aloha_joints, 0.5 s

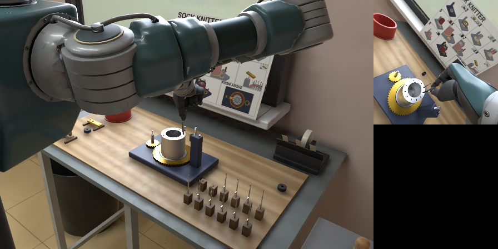R joints 101 38 -126 119 -148 57 -83, 525 -58 181, 11 -1 -99, 97 20 11, 0, tips 15 39 124, 17 51 125, 7 45 63, -10 43 56, -22 42 51. Torso joints 811. Base. Camera -275 -455 636, 79 38 -48, 45 -89 4
[1.764, 0.658, -2.194, 2.082, -2.582, 0.989, -1.454, 0.00, 0.015, 0.039, 0.124, 0.017, 0.051, 0.125, 0.007, 0.045, 0.063, -0.010, 0.043, 0.056, -0.022, 0.042, 0.051, 0.811, 0.000, 0.000, 0.000]

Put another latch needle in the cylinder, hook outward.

[1.742, 0.654, -2.196, 2.070, -2.604, 0.986, -1.445, 0.00, 0.018, 0.052, 0.119, 0.019, 0.038, 0.121, 0.007, 0.045, 0.063, -0.010, 0.044, 0.055, -0.021, 0.042, 0.051, 0.811, 0.000, 0.000, 0.000]
